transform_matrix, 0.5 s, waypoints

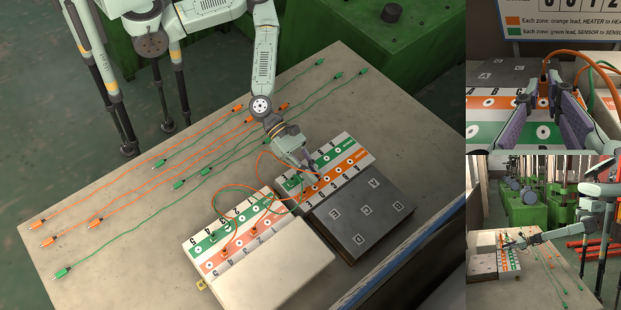R 872 129 106, 98 0 -21, 0 -100 1, 13. Base. Camera 1114 -344 1009, -41 32 -86, 60 80 1
matrix: 0.213 0.002 0.977 0.872 0.008 -1.000 0.000 0.129 0.977 0.008 -0.213 0.106; gripper: 0.013
base: 0.000 0.000 0.000

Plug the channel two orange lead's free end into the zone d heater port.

matrix: 0.205 0.002 0.979 0.873 0.005 -1.000 0.001 0.129 0.979 0.005 -0.205 0.096; gripper: 0.000
